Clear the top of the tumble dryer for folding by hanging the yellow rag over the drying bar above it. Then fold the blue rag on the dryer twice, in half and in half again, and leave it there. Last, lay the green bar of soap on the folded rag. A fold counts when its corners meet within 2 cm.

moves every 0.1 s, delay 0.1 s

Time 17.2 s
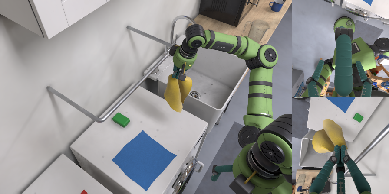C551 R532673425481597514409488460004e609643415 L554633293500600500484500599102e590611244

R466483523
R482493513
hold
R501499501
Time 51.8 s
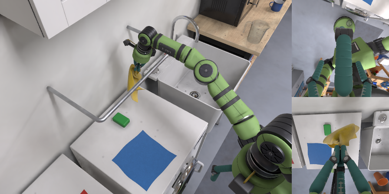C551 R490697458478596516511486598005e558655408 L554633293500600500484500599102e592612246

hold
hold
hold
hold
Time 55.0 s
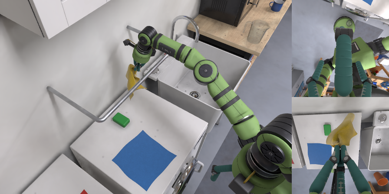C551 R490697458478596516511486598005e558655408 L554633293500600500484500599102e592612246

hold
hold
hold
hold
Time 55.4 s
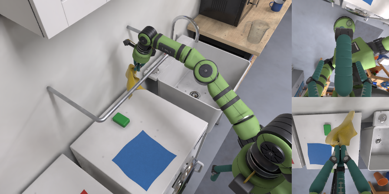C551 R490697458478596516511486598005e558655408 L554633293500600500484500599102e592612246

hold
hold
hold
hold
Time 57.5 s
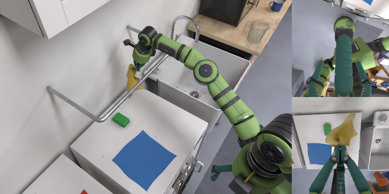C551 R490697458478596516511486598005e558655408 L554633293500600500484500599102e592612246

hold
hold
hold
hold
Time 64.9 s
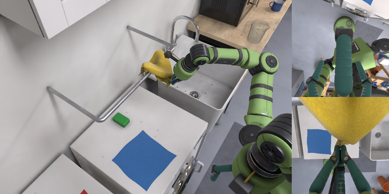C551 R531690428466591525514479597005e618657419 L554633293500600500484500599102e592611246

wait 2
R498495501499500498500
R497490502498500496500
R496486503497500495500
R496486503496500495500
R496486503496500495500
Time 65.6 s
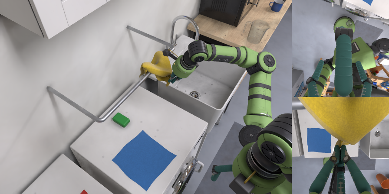C551 R530687429469592523513480597005e614656419 L554633293500600500484500599102e592611246

R496487503496500495500
R498491502497500496500
hold
R500499500
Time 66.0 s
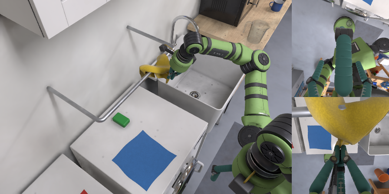C551 R529682430475595518512484598005e608654420 L554633293500600500484500599102e592611246

hold
hold
hold
hold
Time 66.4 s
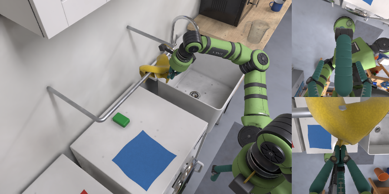C551 R529682430475595518512485598005e608654420 L554633293500600500484500599102e592611246

hold
R501500500
hold
hold
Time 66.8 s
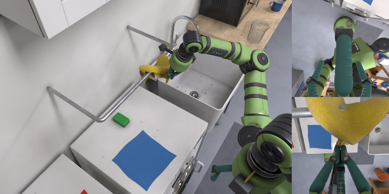C551 R529682430475595518512485598005e608654420 L554633293500600500484500599102e592611246

hold
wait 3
R503499498
R506499496
R509499494
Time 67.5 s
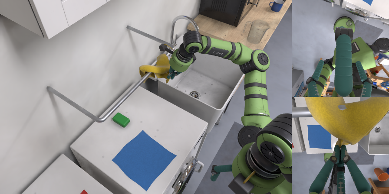C551 R529682430475595518512485598005e608654420 L554633293500600500484500599102e592611246

R509499493
R506499495
hold
R501500500
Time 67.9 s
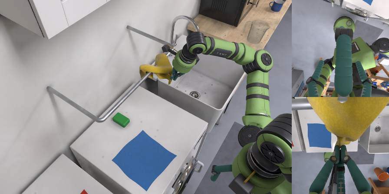C551 R532682428475595518512485598005e611654419 L554633293500600500484500599102e592611246

hold
hold
hold
hold
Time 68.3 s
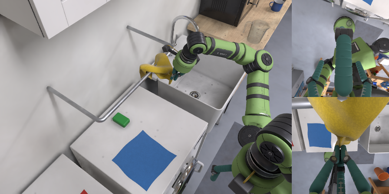C551 R532682428475595518512485598005e611654419 L554633293500600500484500599102e592611246

hold
hold
R500500500500500500526
hold
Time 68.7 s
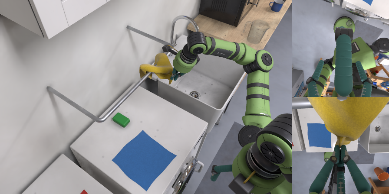C551 R532682428475595518512485598005e611654419 L554633293500600500484500599102e592611246

R500500500
hold
hold
hold
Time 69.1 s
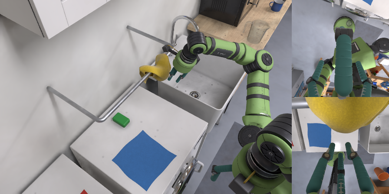C551 R532682428475595518512485598031e611654419 L554633293500600500484500599102e592611246

R502497498500500500505
R506493495499500499500
R511488492499500498510
R513486491498500497500
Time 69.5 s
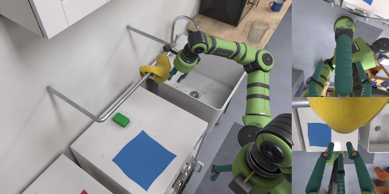C551 R533680427475595518512485598039e612653419 L554633293500600500484500599102e592611246

R511488492e505490494
hold
hold
R500500500
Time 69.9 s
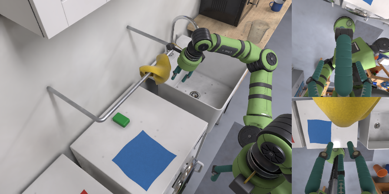C551 R537677424478596516512486598041e613650417 L554633293500600500484500599102e592612246

hold
hold
hold
hold
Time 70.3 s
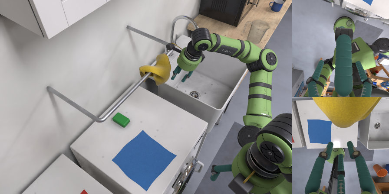C551 R537677424478596516511486598041e613650417 L554633293500600500484500599102e592612246

hold
hold
hold
hold
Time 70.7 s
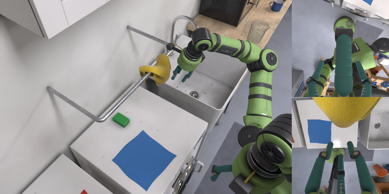C551 R537677424478596516511486598041e613650417 L554633293500600500484500599102e592612246

hold
hold
hold
hold
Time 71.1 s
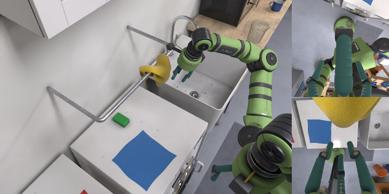C551 R537677424478596516511486598041e613650417 L554633293500600500484500599102e592612246

hold
R498510485500494498506
R496520470500488496512
R494528458499482495500
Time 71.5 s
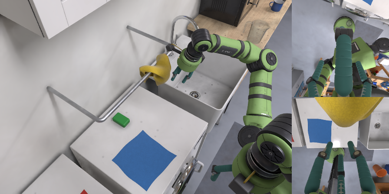C551 R536678422478596515508486599050e613650417 L554633293500600500484500599102e592612246

R494529456499482494506
R494528456499481494500
R494528457499482494507
R494528457498481495500
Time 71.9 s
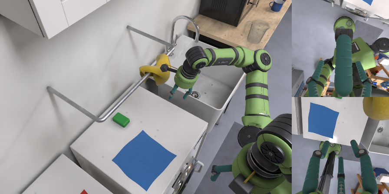C551 R534688407482598511485487598062e609653419 L554633293500600500484500599102e592612246

R494529457498482495506
R495529457498481494500
R495527460499483494500
R496519472499488496500
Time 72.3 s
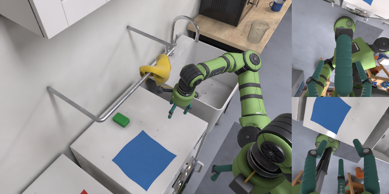C551 R532698392487599506463490592071e601656421 L554633293500600500484500599102e592612246

hold
R500502496
hold
hold
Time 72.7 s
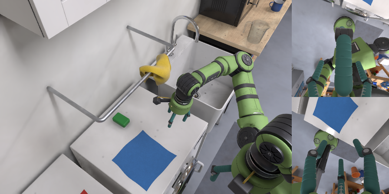C551 R531702386490599504455491589071e595658422 L554633293500600500484500599102e592612246

hold
R498501501499500500500
R495504502498500500500
R492509503497500500500
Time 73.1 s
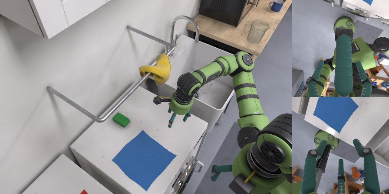C551 R531702386489599504456492589071e595658422 L554633293500600500484500599102e592612246

R488515504495500500500e495515505
R483522505493501500500e491522506
R478529506492501500500e487527506
R475536506492500500500e486528505
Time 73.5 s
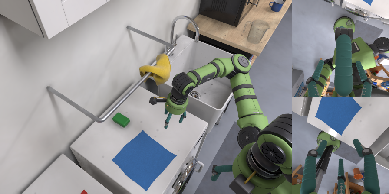C551 R527708388489599497456498590071e593663423 L554633293500600500484500599102e592612246

R473543505492499499500e483531504
R472549503492498499500e479533502
R471555500493497498500e476534500
R471560497495496499500e474532497
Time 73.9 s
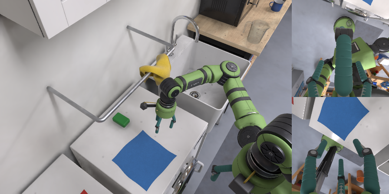C551 R518723389491599487455508589071e587674425 L554633293500600500484500599102e592612246

R473564494498494498500e472533495
R475566492500492498500e470531492 Le500499499
R477565490502491498500e470528490
R479562489504489499500e469525487
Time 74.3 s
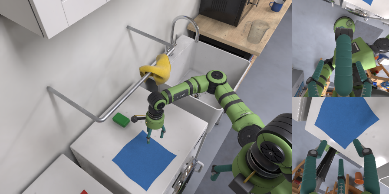C551 R508745388496598483449513585071e577685423 L554633293500600500484500599102e592611246

R482559489506488499500e468520485
R485553491507487499500e472517485
R487546493508488500500e474513485
R489539495508488500500e478510486
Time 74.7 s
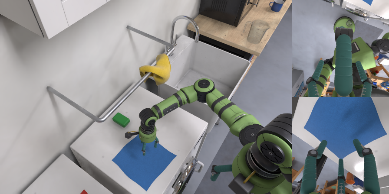C551 R502766384500599489437509577071e566693418 L554633293500600500484500599102e592612246

R490532496508489501500e480507487
R492525498507491501500e484505489
R493517499505493501500e487503491
R496511500503495500500
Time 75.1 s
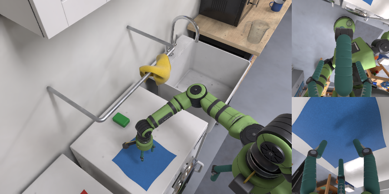C551 R499777383500600498428502569071e559697413 L554633293500600500484500599102e592612246

hold
R500502500501499500500
R500500500
hold
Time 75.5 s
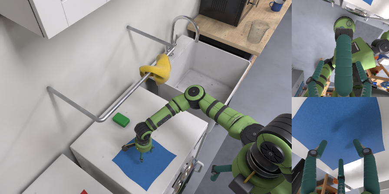C551 R498779383500600500425500566071e556697411 L554633293500600500484500599102e592611246

hold
R500516500500500501500
R500531500
R501538500
R500531500
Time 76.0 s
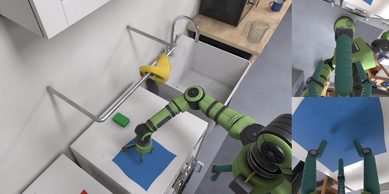C551 R498783383500600500425500567071e556699410 L554633293500600500484500599102e592611246

R500518500
R501508498
R507502491500499500500
R512502483500497500500
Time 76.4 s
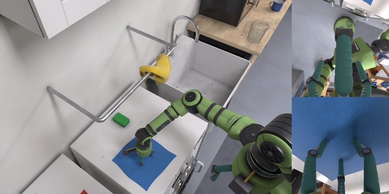C551 R498791383499600500425500567071e555702409 L554633293500600500484500599102e592611246

R516502477500496500500
R518502475500496500500
R519502474500496499500
R519502473500496499500
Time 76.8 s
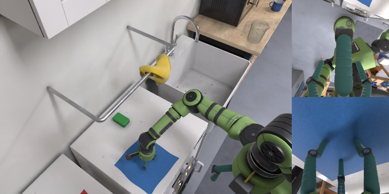C551 R502791376499600500423499564071e555702409 L554633293500600500484500599102e592611246

R519502473500495499500
R518502475500495499500
R513502483
R508499491
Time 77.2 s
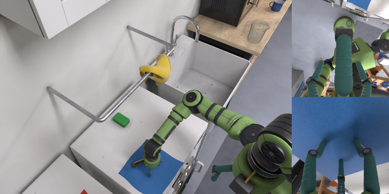C551 R508791367499600500420499560072e555703409 L554633293500600500484500599102e592612246

R507486495
R511472493501500500496
R517469487505500506500
R526478482509500511495e503491505
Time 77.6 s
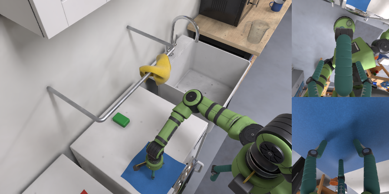C551 R511787364499600500419500559069e556702410 L554633293500600500484500599102e592612246

R532489477511500515500e499501499
R534494475512500517497
R534496474512500517500
R535497474512500517496
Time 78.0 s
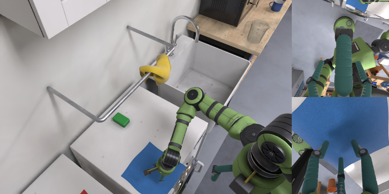C551 R521781357484598512421480557061e557701410 L554633293500600500484500599102e592612246

R534497475512501517500
R533500476511501516500
R525509481509501513500e483533464
R517518487506500508500e486522471
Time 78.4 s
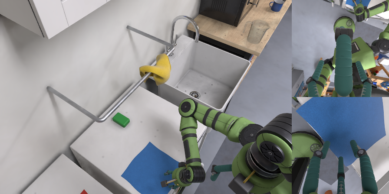C551 R533780348464590526427456553057e551712401 L554633293500600500484500599102e592612246

R508518494e490510482
hold
hold
hold
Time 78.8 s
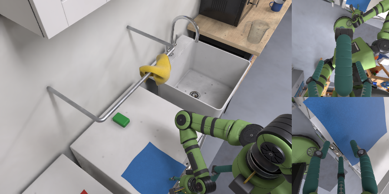C551 R537785345458585530431448550057e547717393 L554633293500600500484500599102e592612246

hold
R497516498500502500500e495501493
R494529498500504500500e493505487
R490530501
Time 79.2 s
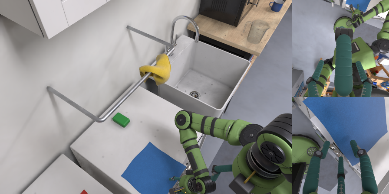C551 R537786345458586530431448551057e547717393 L554633293500600500484500599102e592612246

R488517505
R489505508
R490499508500500500488
R494494505
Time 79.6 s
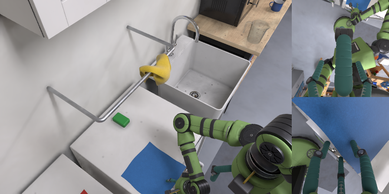C551 R533794346459585532433448553057e545718391 L554633293500600500484500599102e592612246

R497489502500500500490
R499487501499500500490
R499487501500500500460
R498491502500500500464
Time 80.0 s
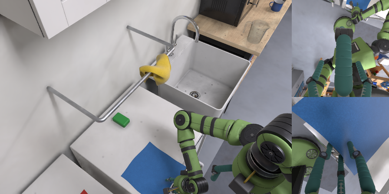C551 R532791347459585532433448553036e546716393 L554633293500600500484500599102e592612246

R498494502
hold
hold
R499500500
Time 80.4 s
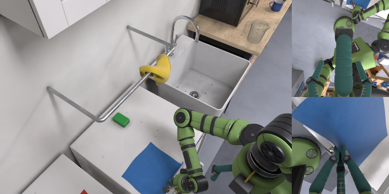C551 R531788348459585532433448553006e546714394 L554633293500600500484500599102e592612246

hold
hold
hold
hold
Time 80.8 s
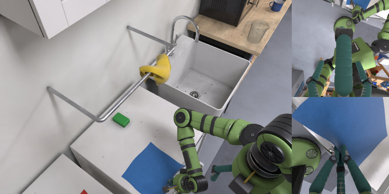C551 R531788348459586532433448553006e546714394 L554633293500600500484500599102e592612246

hold
R499498501495500494500
R499495502490500487500
R497493502486500482500
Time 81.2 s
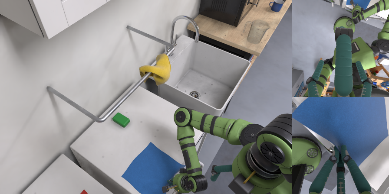C551 R531788348462588530431452554006e546714395 L554633293500600500484500599102e592612246

R498494502485500481500
R496493503485500481500
R495492505486500482500
R493492506486500482500
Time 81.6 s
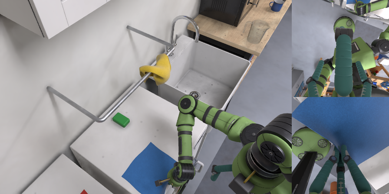C551 R530786349483598513423479560006e550705404 L554633293500600500484500599102e592612246

R493494506485500482500
R492495506485500481500
R492496506485500481500
R491496507485500481500
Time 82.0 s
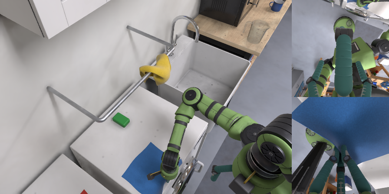C551 R528783351505600496421507562006e555699410 L554633293500600500484500599102e592612246

R490496507486500482500
R487495510487500483500
R483493514488499484500
R472491523491500489500
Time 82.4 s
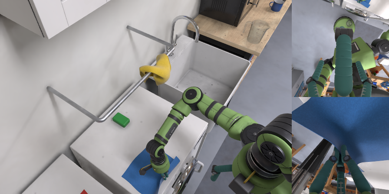C551 R524782354526594479426533558006e554698410 L554633293500600500484500599102e592612246

R462491530
R455494535
R453498537
R454505537
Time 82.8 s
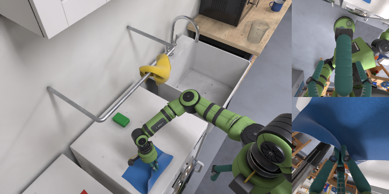C551 R511779365533590473429543556006e551699406 L554633293500600500484500599102e592612246

R456510535
R470510525
R485506513
hold
